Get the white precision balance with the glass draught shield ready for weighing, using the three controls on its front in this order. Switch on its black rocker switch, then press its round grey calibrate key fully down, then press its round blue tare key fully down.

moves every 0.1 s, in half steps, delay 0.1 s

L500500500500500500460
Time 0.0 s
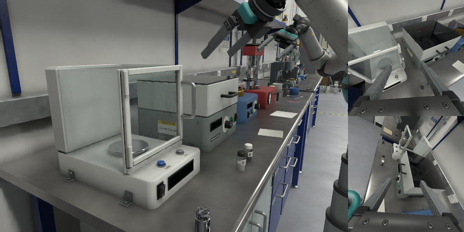C514 R595500508426551456434459563080e685516552 L526501408456559567582496557080e593516350

L497514490500496500460
L490536473498490499460
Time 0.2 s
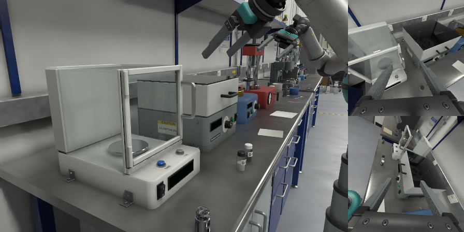C514 R595500508426551456434459563080e685516552 L525501408455559567582496558070e593516350

L483558456497484497460
L479572444497478497460
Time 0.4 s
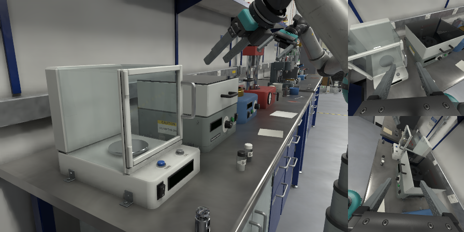C514 R595500508426551456434459563080e685516552 L523508403452561563578496563048e596521351

L476580441497476497460
L473582442494476498461
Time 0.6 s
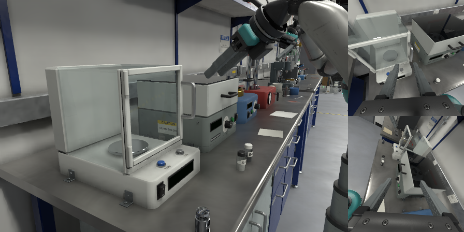C514 R595500508426551456434459563080e685516552 L521517397447562558572496570030e600527352

L472584442494476498500
L471584443497476497500
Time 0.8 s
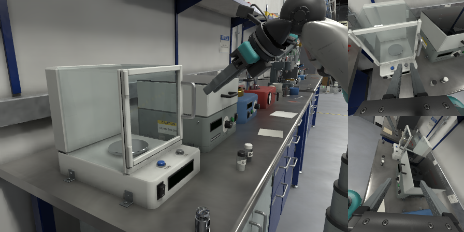C514 R595500508426551456434459563080e685516552 L519523392444563553567497574016e601529352

L470584445497476497500
L470584447494476498500
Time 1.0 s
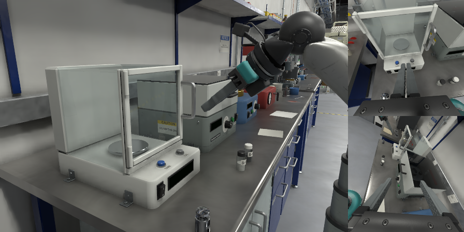C514 R595500508426551456434459563080e685516552 L515533386440564548560496580000e605533353

L468584447494476498500
L467586448497476497500
